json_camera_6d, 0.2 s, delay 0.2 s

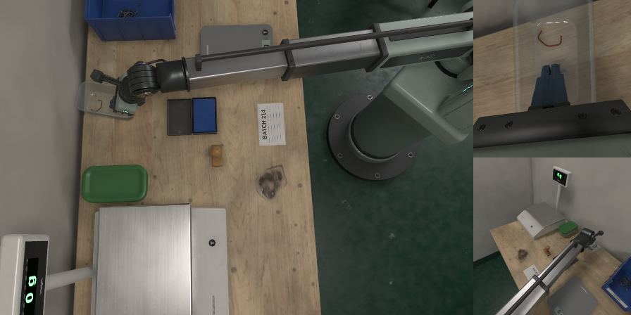R -343 -150 1053, -56 14 81, 5 -98 21, 1. Camera 1035, 1 -21 -98
{"arm": {"position": [-0.343, -0.150, 1.053], "rotation": [-0.824, -0.162, -0.542, 0.054, -0.976, 0.209], "gripper": 0.001}}

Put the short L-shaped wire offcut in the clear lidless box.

{"arm": {"position": [-0.343, -0.149, 1.059], "rotation": [-0.825, -0.162, -0.542, 0.054, -0.976, 0.209], "gripper": 0.016}}
